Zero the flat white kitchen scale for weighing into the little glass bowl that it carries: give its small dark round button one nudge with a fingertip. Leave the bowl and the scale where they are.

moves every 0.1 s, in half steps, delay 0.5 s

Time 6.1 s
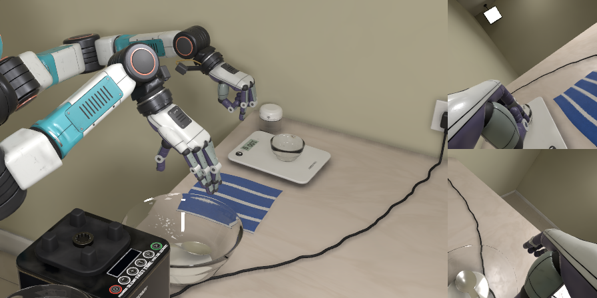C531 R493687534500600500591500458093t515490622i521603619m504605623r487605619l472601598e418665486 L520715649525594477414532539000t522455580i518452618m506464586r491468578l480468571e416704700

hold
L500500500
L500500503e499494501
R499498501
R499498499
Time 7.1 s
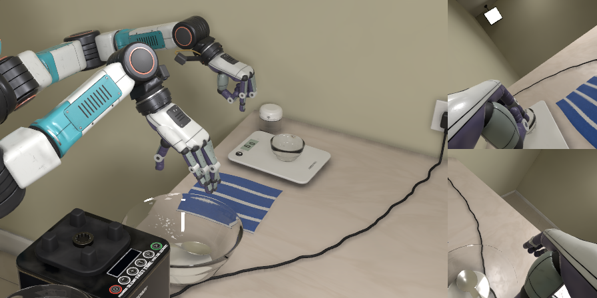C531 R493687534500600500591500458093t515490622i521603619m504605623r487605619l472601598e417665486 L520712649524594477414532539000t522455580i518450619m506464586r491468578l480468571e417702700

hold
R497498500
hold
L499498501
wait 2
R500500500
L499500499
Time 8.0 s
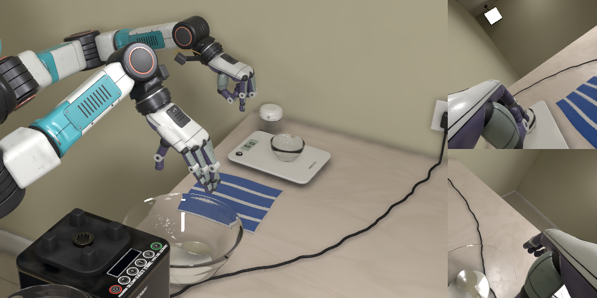C531 R493687534500600500591500458093t515490622i521603619m504605623r487605619l472601598e417665486 L520712649524594477414532539000t522455580i518450619m506464586r491468578l480468571e417702700

R499498501
R497498500
R497498500
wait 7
R500500503
L496498504
L501498499
done
